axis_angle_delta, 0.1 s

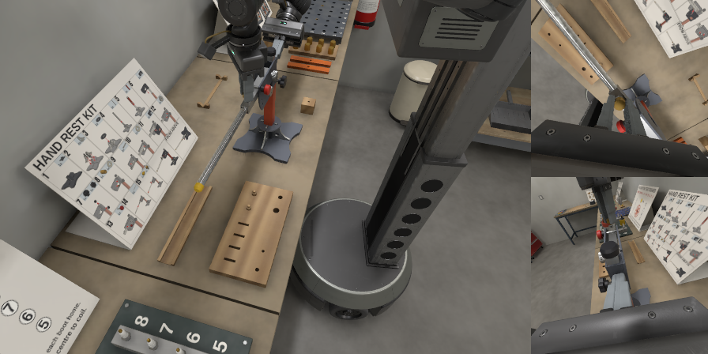R 383 -53 264, 22 88 -42, 97 -24 0, 0. L 428 142 299, 0 -2 -100, 43 -90 2, 18. Base. Camera 329 781 771, 5 -64 -77, -100 -9 1

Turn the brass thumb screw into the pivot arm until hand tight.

right position: 0.0 0.1 0.0; gripper: 0.0
left position: 0.0 0.0 -0.1; rotation: -0.08 1.00 0.00 0.5; gripper: 3.2
base: 0.0 0.0 0.0
